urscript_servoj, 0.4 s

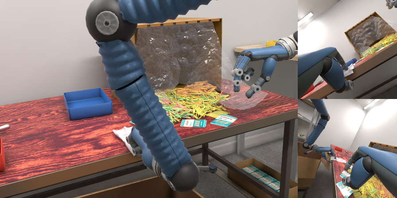R joints 71 43 74 115 16 7 -121, 498 66 145, 4 49 -87, 38 80 47, 15, tips 26 46 198, 38 103 200, 3 70 120, -19 65 106. L joints 63 57 26 100 -61 96 -23, 498 496 -7, 77 0 -64, -64 0 -77, 32, tips 26 -35 198, 27 -115 200, 11 -70 120, -19 -65 107. Torso joints 342. Camera -400 870 473, 87 -39 -29, -42 -90 -6
servoj([1.2355, 0.7429, 1.2851, 2.0059, 0.2867, 0.1219, -2.1167]) # right
rq_move(231) # right
set_thumb([0.026, 0.046, 0.198]) # right
set_index([0.038, 0.103, 0.200]) # right
set_middle([0.003, 0.070, 0.120]) # right
set_ring([-0.019, 0.065, 0.106]) # right
servoj([1.1080, 0.9933, 0.4616, 1.7510, -1.0638, 1.6841, -0.4037]) # left
rq_move(202) # left
set_thumb([0.026, -0.035, 0.198]) # left
set_index([0.027, -0.115, 0.200]) # left
set_middle([0.011, -0.070, 0.120]) # left
set_ring([-0.019, -0.065, 0.107]) # left
set_torso([0.342])

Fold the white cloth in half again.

servoj([1.2348, 0.7430, 1.2851, 2.0049, 0.2864, 0.1208, -2.1168]) # right
rq_move(230) # right
set_middle([0.004, 0.070, 0.120]) # right
set_ring([-0.019, 0.064, 0.106]) # right
servoj([1.2007, 1.0727, 0.4334, 1.8530, -1.1034, 1.6395, -0.4567]) # left
set_index([0.026, -0.115, 0.199]) # left
